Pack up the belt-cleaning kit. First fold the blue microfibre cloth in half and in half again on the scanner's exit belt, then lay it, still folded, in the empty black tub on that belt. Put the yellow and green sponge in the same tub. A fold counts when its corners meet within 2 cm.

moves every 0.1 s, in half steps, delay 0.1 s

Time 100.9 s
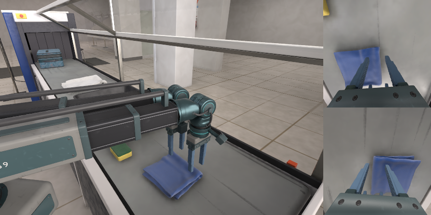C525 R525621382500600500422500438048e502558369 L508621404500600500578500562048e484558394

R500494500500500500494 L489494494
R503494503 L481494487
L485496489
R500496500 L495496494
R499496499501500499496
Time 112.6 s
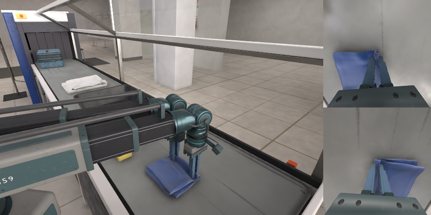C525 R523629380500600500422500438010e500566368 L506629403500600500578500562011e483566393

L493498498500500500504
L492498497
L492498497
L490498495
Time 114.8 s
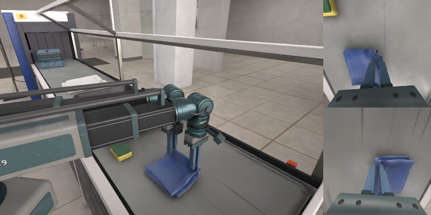C525 R522618380500600500422500438010e499556368 L503618401500600500578500562010e479556391

R497438500e501456499 L499438499e503456500
R497436500e501456499 L499436499e503456500
R499438499e501456499 L497438500e503456500
R499438499e503456497 L497438500e503456500
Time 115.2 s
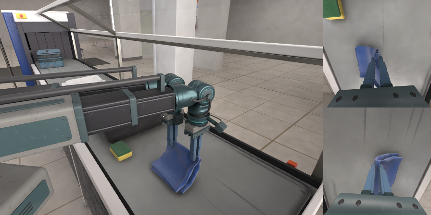C525 R522608380500600500422500438010e499546368 L503608401500600500578500562010e479546391

R499438499e501456499 L500438500e503456500
R499436499e501456499 L499436499e503456500
R499438499e501456499 L499438499e503456500
R497438500e501456499 L497438500e503456500
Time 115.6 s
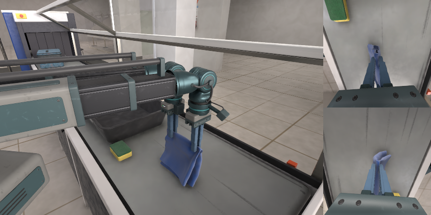C525 R523598380500600500422500438010e499536368 L503598401500600500578500562010e479536391

R497442500e501456499 L497444500e503456500
R497454500e501458499 L497454500e503458500
R499470499e501474499 L499470499e504474499
hold
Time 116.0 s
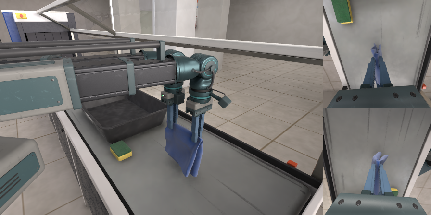C525 R522588380500600500422500438010e499525368 L503588401500600500578500562010e479525391

R499496499 L499496499
hold
hold
hold
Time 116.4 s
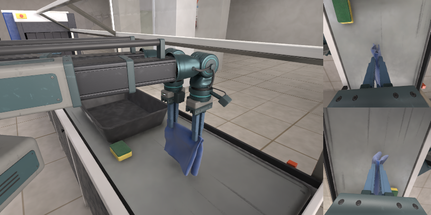C525 R522588380500600500422500438010e499525368 L503588401500600500578500562010e480525391

hold
R469496477 L470496478
R439496455 L442496458
R424494444 L428494446
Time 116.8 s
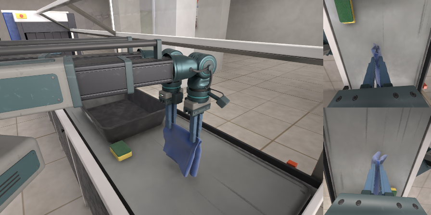C525 R519589377500600500422500438010e497525367 L500589399500600500578500562010e478525390

R427494444 L431496449
R428496446 L434496449
R428496446 L434496449
R428496446 L434496449
